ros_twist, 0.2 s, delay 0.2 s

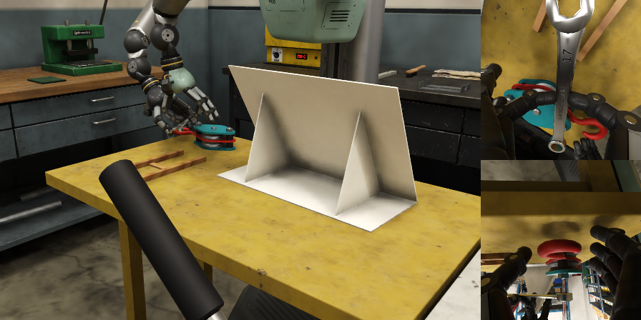R 381 -188 895, -33 60 -73, -88 -48 0, 73, tips 0 -46 145, 23 44 147, 0 44 147, -23 44 147. L 408 -46 951, -18 15 -97, 72 -65 -24, 11, tips 0 17 130, 23 -77 145, 0 -12 132, -23 -78 145. Base. Camera 864 1139 1263, -44 -84 -32, -89 46 0

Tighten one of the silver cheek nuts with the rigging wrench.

right_twist: {linear: {x: -0.001, y: 0.005, z: 0.000}, angular: {x: 0.00, y: 0.00, z: 0.00}}
right_gripper: {position: 0.073}
right_thumb: {thumb_x: 0.000, thumb_y: 0.000, thumb_z: 0.000}
right_index: {index_x: 0.000, index_y: 0.000, index_z: 0.000}
right_middle: {middle_x: 0.000, middle_y: 0.000, middle_z: 0.000}
right_ring: {ring_x: 0.000, ring_y: 0.000, ring_z: 0.000}
left_twist: {linear: {x: 0.000, y: 0.000, z: 0.000}, angular: {x: 0.00, y: 0.00, z: 0.00}}
left_gripper: {position: 0.000}
left_thumb: {thumb_x: 0.000, thumb_y: 0.000, thumb_z: 0.000}
left_index: {index_x: 0.000, index_y: 0.000, index_z: 0.000}
left_middle: {middle_x: 0.000, middle_y: 0.003, middle_z: -0.008}
left_ring: {ring_x: 0.000, ring_y: 0.000, ring_z: 0.000}
cmd_vel: {linear: {x: 0.000, y: 0.000}, angular: {z: 0.00}}
